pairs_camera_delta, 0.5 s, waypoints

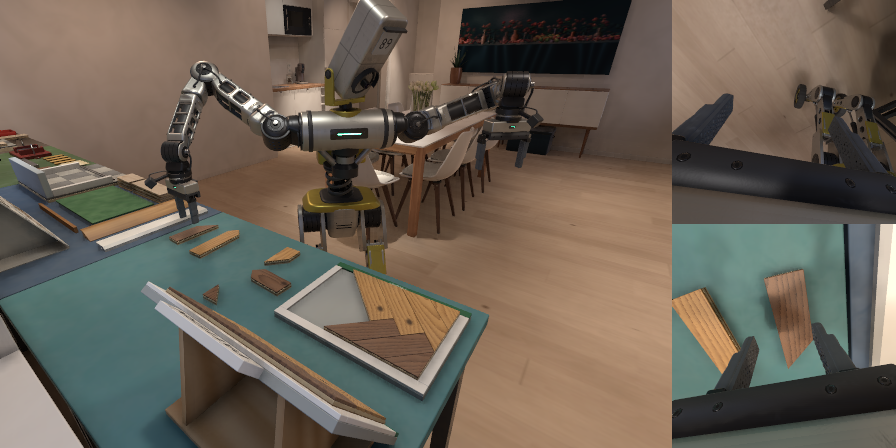R -468 -23 1102, 1 90 44, -78 -27 56, 62. L 460 -169 977, 1 90 44, -99 7 -12, 110. Base. Camera 531, -1 -90 -44

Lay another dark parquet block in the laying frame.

R: position x=-9 y=+41 z=+32 rotation rx=+0.0 ry=+0.8 rz=+0.3 | L: position x=+0 y=+0 z=+0 | base forward=+0 left=+0 turn_left=+0.0
